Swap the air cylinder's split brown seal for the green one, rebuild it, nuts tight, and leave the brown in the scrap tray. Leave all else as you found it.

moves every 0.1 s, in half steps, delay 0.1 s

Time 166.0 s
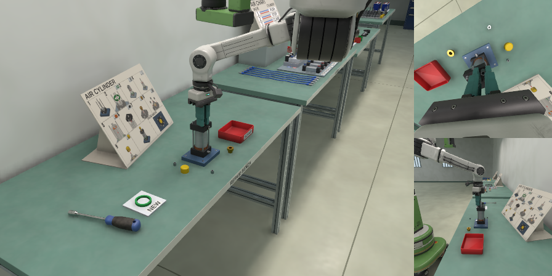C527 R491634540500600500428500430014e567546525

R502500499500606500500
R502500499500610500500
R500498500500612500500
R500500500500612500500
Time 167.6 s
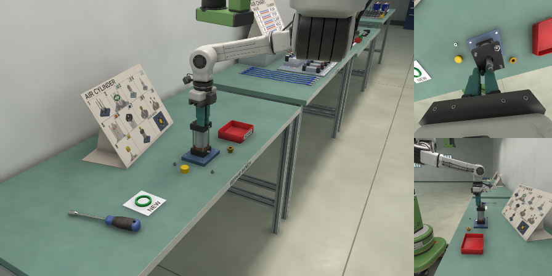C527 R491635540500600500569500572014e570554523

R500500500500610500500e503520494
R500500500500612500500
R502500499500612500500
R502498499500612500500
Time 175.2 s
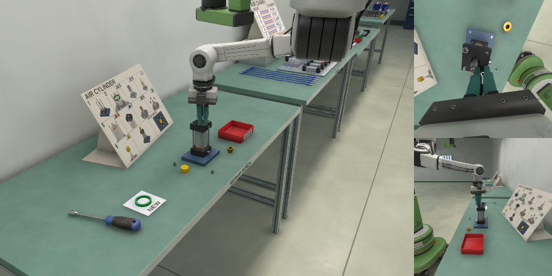C527 R492634540500600500600500496009e570558523

R500498500500384500500
R500498500500384500500
R502498499500384500500e499490503
R502498499500386500500
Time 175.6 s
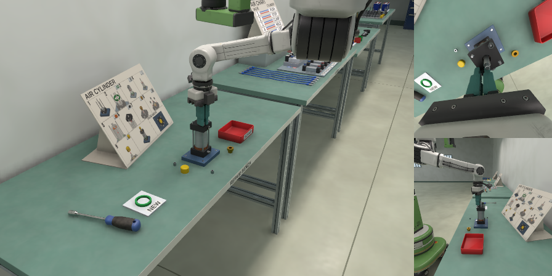C527 R491634540500600500562500578009e569553524

R502496499500386500500
R502496499500384500500
R503496501500384500500
R503496501502384499500
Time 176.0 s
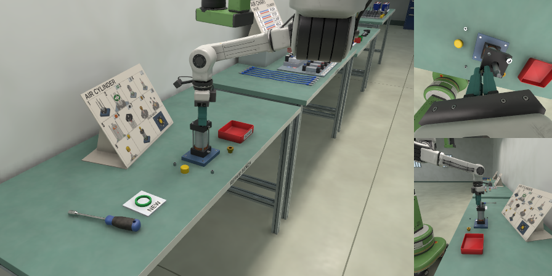C527 R491634540500600499495501600009e569551524

R501496502502384499500
R501496502500386500500
R501496502500386500500e498496501
R501494502500384500500
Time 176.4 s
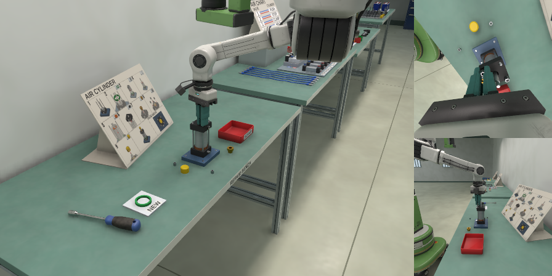C527 R491634540500600499417500555009e568549525

R501494502502384499500
R501494502502384499500
R499494503500392500500
R499494503500432500500
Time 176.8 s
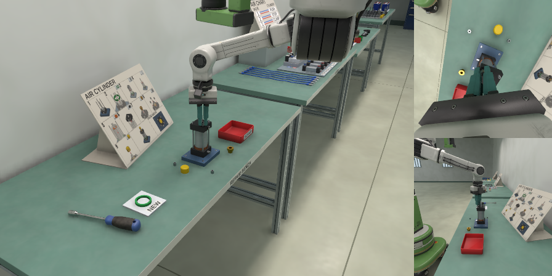C527 R492634540500600500401500486009e568547525

R499498503501474502500
hold
hold
R501482502
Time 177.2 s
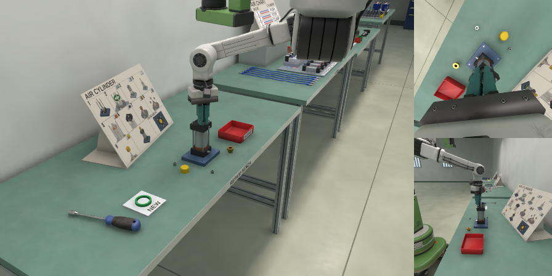C527 R492633540500600499406500466009e568546525

R501462502
R500434500502502499500
R500422496499508498500
R497442486500530500500
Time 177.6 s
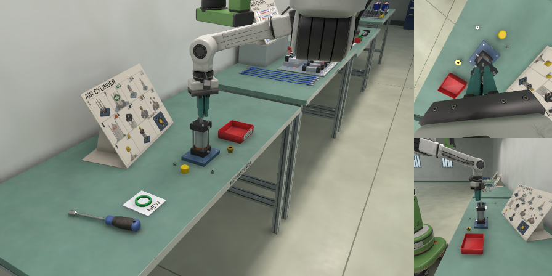C527 R491624540500600500406500467009e569542526

R498482479500554500500
R496526471500572500500e497522499
R496556466498582501500
R495574464498586501500
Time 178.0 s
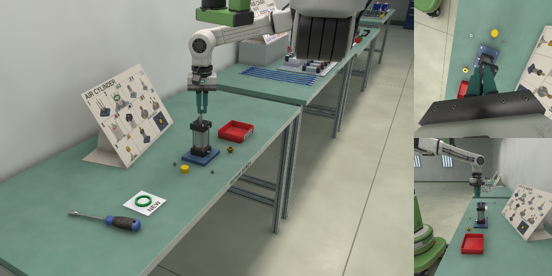C527 R491623535500600500400500507009e569539526

R496576463500586500500
R495576464500588500500
R496578463500588500500
R495578464500588500500e489564488
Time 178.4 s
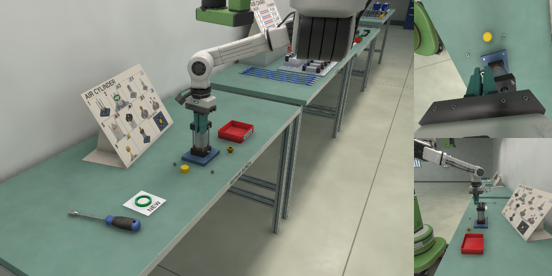C527 R490639528500600499423501564009e567549525

R495578464501588502500e493568483
R495578464501586502500e494570480
R496580468500580500500e492568477
R498580474500558500500e488562477
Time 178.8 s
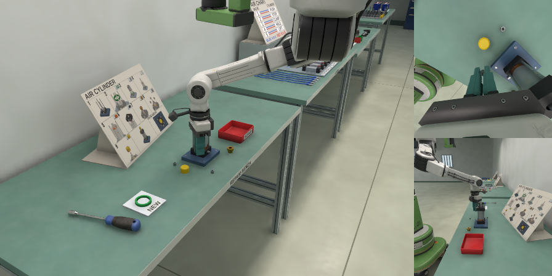C527 R489656521500600500475500597009e566563522

R499574485502536499500e487552480
R501556493502518499500
R499536498500506500500
R500516500
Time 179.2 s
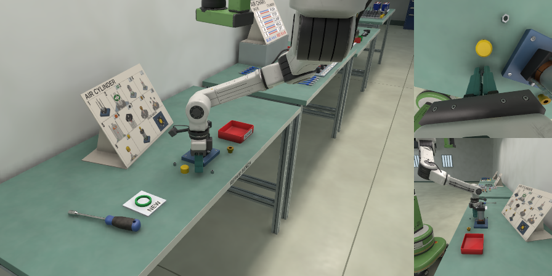C527 R489669518501600500499500600009e563574517

hold
hold
R500500500500500500510
R500500500500500500509
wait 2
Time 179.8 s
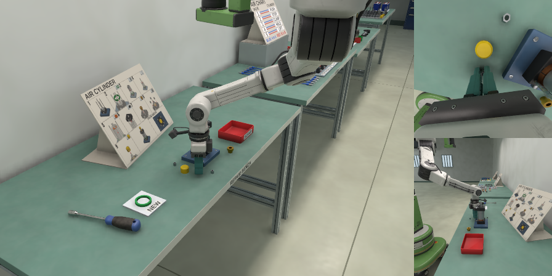C527 R489671518500600500499500600009e563575517

hold
hold
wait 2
R500480500
R500456500500502500500
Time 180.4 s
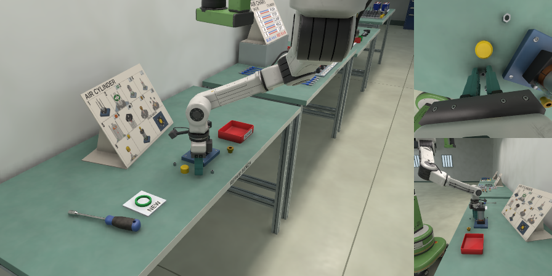C527 R488671518500600500499500600018e563575517

R501426506500510500500
R501406511500520500500
R500396521500540500500
R499398528500560500497
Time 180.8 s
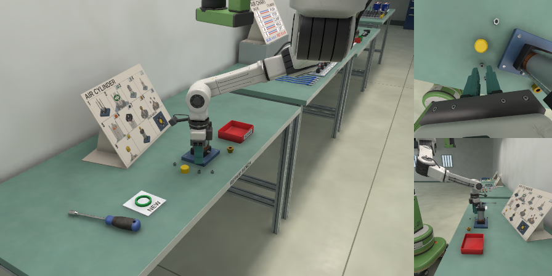C527 R489657519500600500506500600018e566568520

R499408537500574500500
R499420541500582500500e514480504
R499434541500586500500
R499444541500588500500
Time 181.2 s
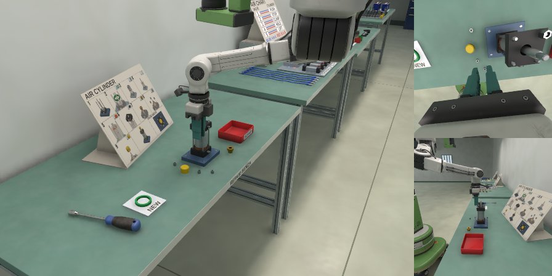C527 R488636527500600500560500580016e569560522

R500450543500588500500
R500456543500586500500
R500460543500586500500
R499464541500586500500
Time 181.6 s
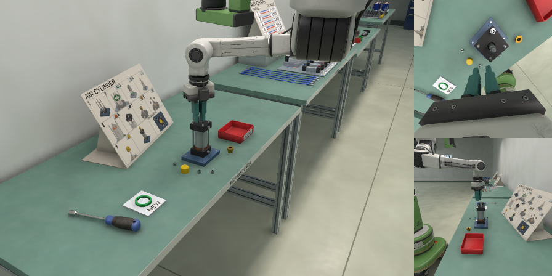C527 R488627535500600500593500537015e570558523

R498464542500588500500
R498466542500588500500
R500468543500586500500
R500474543500586500500
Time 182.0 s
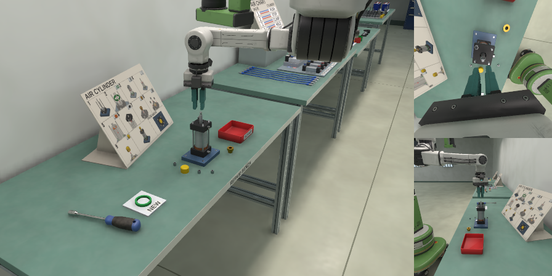C527 R488619545500600500595500467015e567555524

R499490541500586500500e487506500
R499510537500580500500e486514499
R499538528500556500500e488524495
R500560516502530499500e489532492
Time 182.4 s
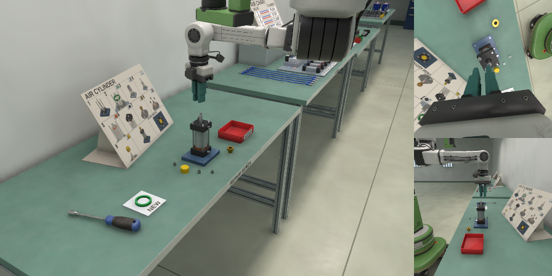C527 R488617552500600499565500424015e565557524

R501570506502512499500
R500564500
R500550500
R499536498500500500485
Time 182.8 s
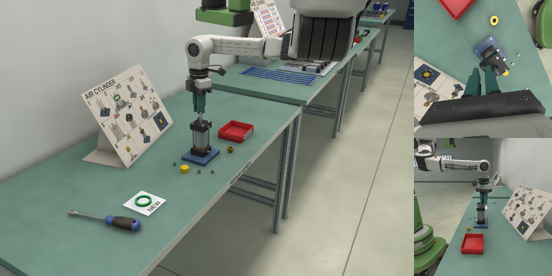C527 R488630555500600500553500415015e563563522

R502518499500500500500
hold
R500500500
hold
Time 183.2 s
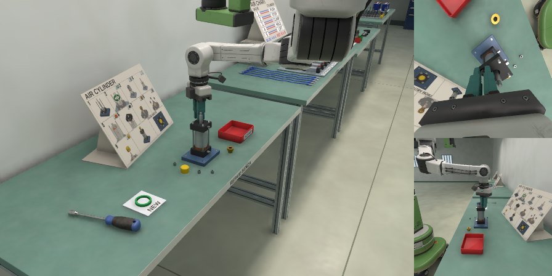C527 R488635554500600500554500416010e563566521

hold
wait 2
R500498500500454500500
R500498500500408500500
R500498500500388500500
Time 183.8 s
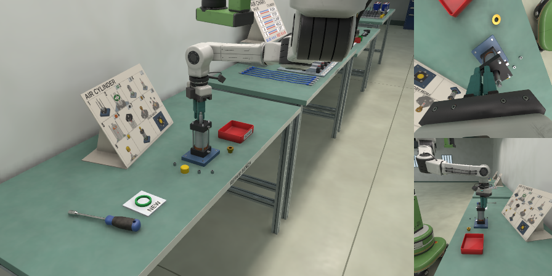C527 R488635555500600500563500422009e563565521

R499498498500388500500
R499498498500386500500
R499498498500386500500
R502498499500386500500
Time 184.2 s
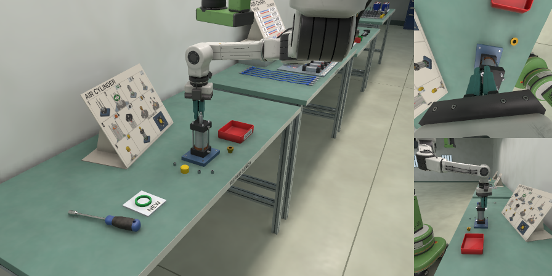C527 R488635555500600500600500502009e562561523

R502498499500386500500e501494502
R502498499500386500500
R502498499500386500500
R502498499500386500500
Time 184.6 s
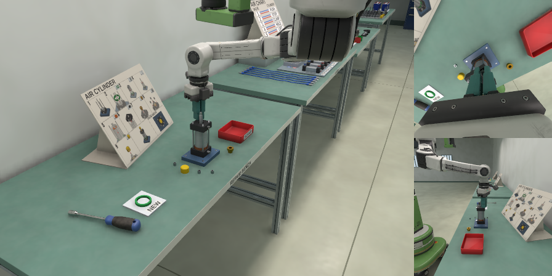C527 R487635555500600500574500568009e562560523

R502498499499386498500
R502498499499386498500
R503498501500386500500
R503498501500386500500
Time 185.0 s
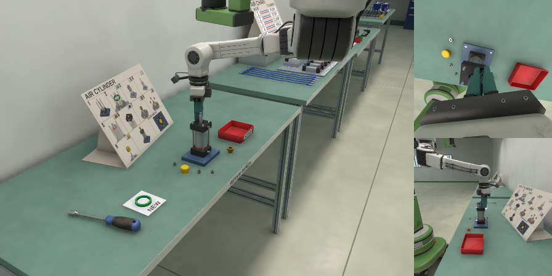C527 R487635554500600500500500600009e562557524

R503498501502388499500
R503498501502388499500e501494502
R501498502500386500500
R501498502500386500500
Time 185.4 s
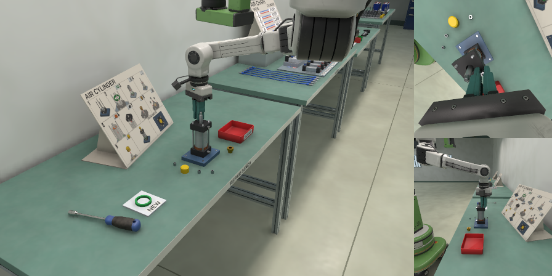C527 R487635554500600500428500569009e562555524

R501498502502386499500
R501498502502386499500
R501498502502386499500
R501498502500386500500
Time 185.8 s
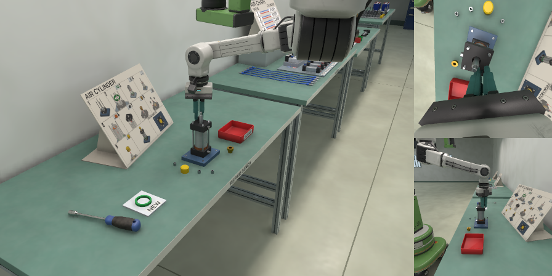C527 R488635554500600500400500494009e561553525

R499498503500394500510
R499500503502432499505
hold
R499500503501496502500
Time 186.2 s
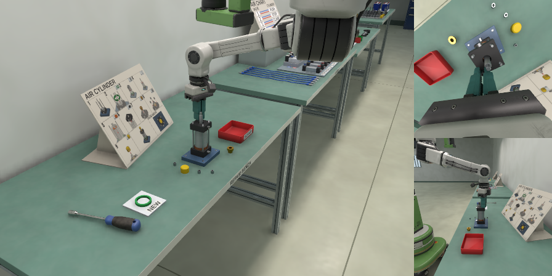C527 R488635554500600500428500430013e561552525

R500498500500506500500
R502498499500544500500e505508497
R499498498500586500500
R500500500500608500500
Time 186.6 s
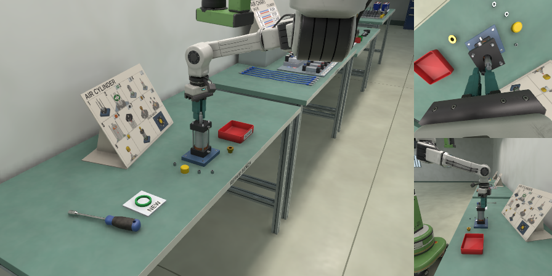C527 R488635555500600500421500439014e561553525

R500500500500612500500
R500500500500612500500
R500498500500612500500
R500498500500612500500e503512496
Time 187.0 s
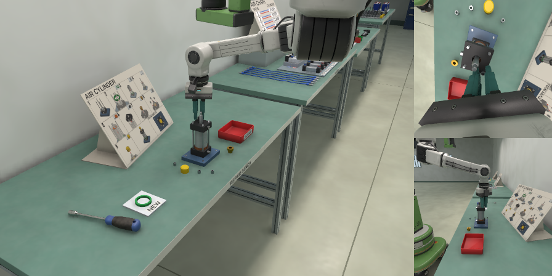C527 R488635555500600500401500513014e561554525

R500500500500612500500
R502500499501612502500
R499500498501612502500
R502500499500612500500
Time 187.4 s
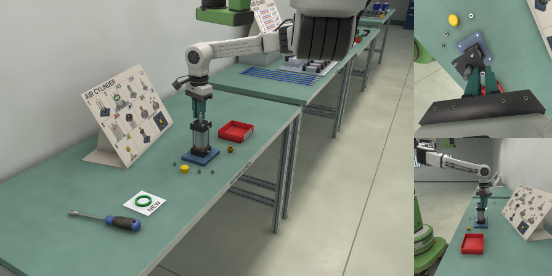C527 R488635555500600500441500581014e562556524

R500500500500612500500
R500498500500612500500
R500498500500610500500
R500498500500610500500e503514496
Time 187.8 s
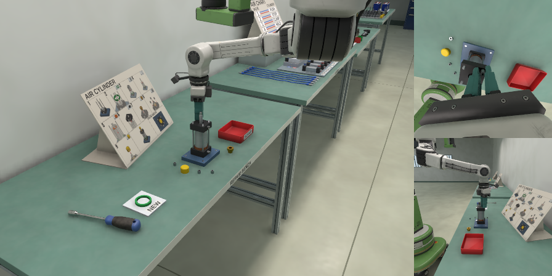C527 R488635554500600500517500598014e562557524

R500500500500612500500
R502500499500612500500
R500498500500612500500
R500500500500612500500
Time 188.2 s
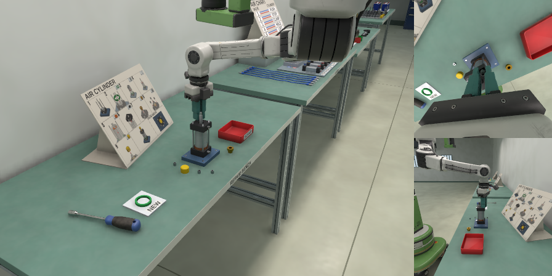C527 R488635555500600500588500547014e563560523

R500500500500612500500
R500500500500612500500
R500498500500612500500
R500498500500612500500e501520493
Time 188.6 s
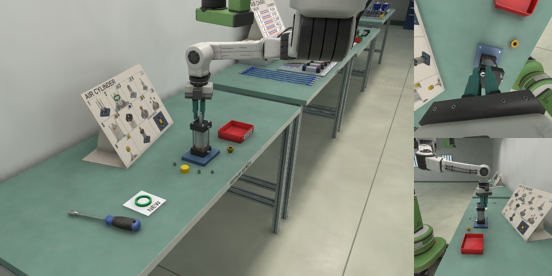C527 R488635555500600500598500479014e563562522

R501500497500612500486
R501502497500612500500
R500498500500604500500
R500498500500566500500
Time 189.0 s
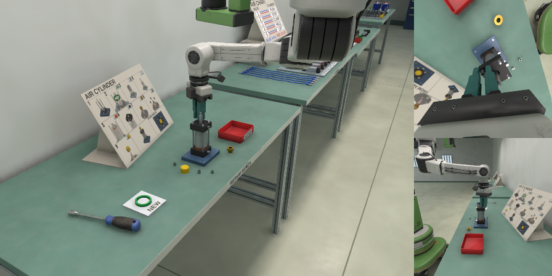C527 R488635554500600500552500415014e563566521

R500500500500526500500
hold
hold
hold
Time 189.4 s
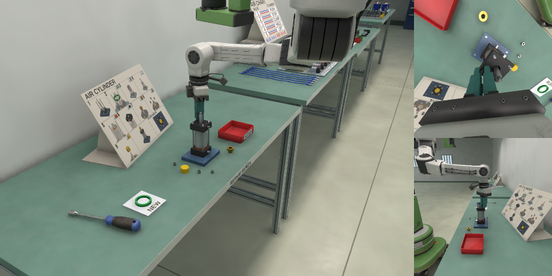C527 R488635554500600500525500403009e563567521

hold
R500500500500456500500
R500500500500412500500
R500500500500394500500
R500500500500392500500
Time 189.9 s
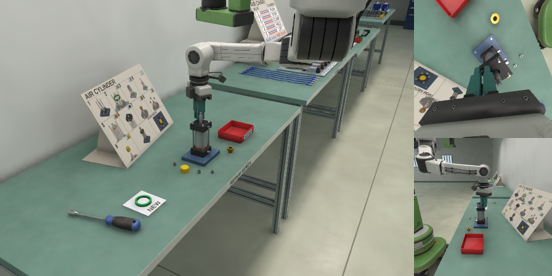C527 R488635554500600500568500426009e563564522

R500500500500392500500
R500500500502392499500
R500500500502392499500
R500500500500392500500
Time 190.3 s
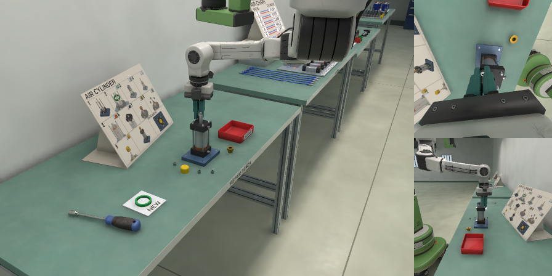C527 R488635555500600500599500486009e563562522

R500500500500392500500
R502500499500392500500e501494502
R502500499500392500500
R502500499500392500500
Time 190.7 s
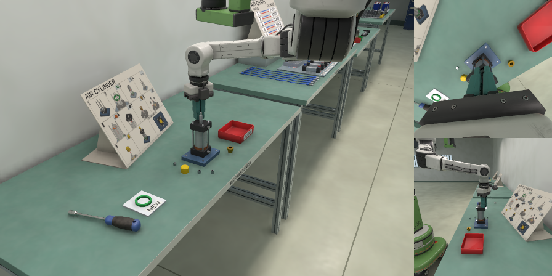C527 R488635554500600500580500559009e562559523

R502500499500392500500
R502500499500392500500
R502500499502392499500
R502500499502390499500
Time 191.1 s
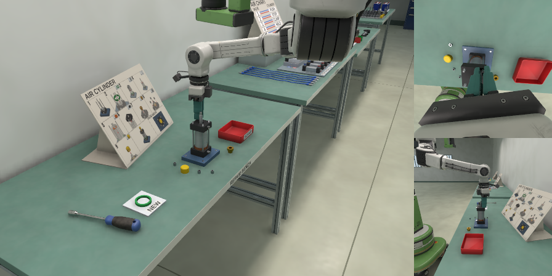C527 R487635554499600500516500599009e562557524

R503500501500390500500
R503500501499392498500e500496500
R503500501501392497500
R501500502502392499500
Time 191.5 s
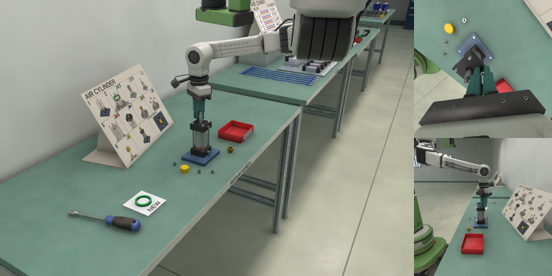C527 R488635554500600500433500575009e562555524

R501500502500392500500
R501500502500392500500
R501500502502392499500
R501500502502392499500
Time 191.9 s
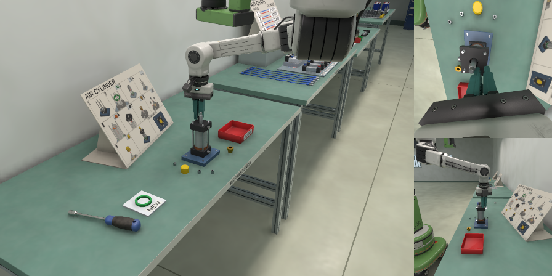C527 R488635554500600500400500506009e562553525

R501500502502392499500
R501500502502398499510e498500501
R501500502500434500505
hold
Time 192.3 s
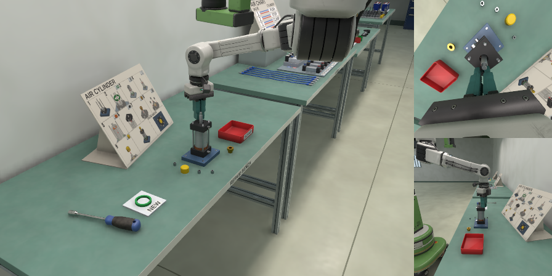C527 R488635554500600500418500443009e562553525

hold
hold
hold
hold
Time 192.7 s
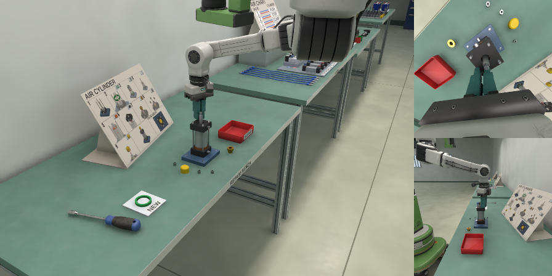C527 R488635554500600500419500442013e562553525

hold
R499498498500508500500
R499498498500544500500
R500498500500584500500
